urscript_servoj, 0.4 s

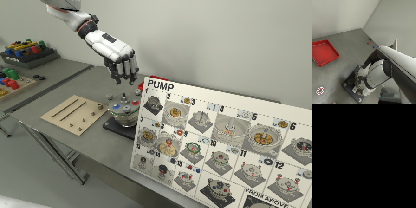R joints -15 24 97 -62 88 96, 610 15 1036, 0 0 -100, -2 -100 0, 18, tips 21 39 176, 21 95 178, 9 62 105, -14 57 93, -30 56 84. Torso joints 586. Camera 136 -216 1321, 76 17 -63, 18 -98 -5
servoj([-0.2704, 0.4272, 1.7005, -1.0894, 1.5381, 1.6823])
rq_move(221)
set_thumb([0.021, 0.039, 0.176])
set_index([0.021, 0.095, 0.178])
set_middle([0.009, 0.062, 0.105])
set_ring([-0.014, 0.057, 0.093])
set_little([-0.030, 0.056, 0.084])
set_torso([0.586])

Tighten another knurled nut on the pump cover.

servoj([-0.2389, 0.3310, 1.8433, -1.1047, 1.2859, 1.5980])
rq_move(220)
set_thumb([0.022, 0.038, 0.176])
set_middle([0.008, 0.062, 0.105])
set_ring([-0.014, 0.057, 0.094])
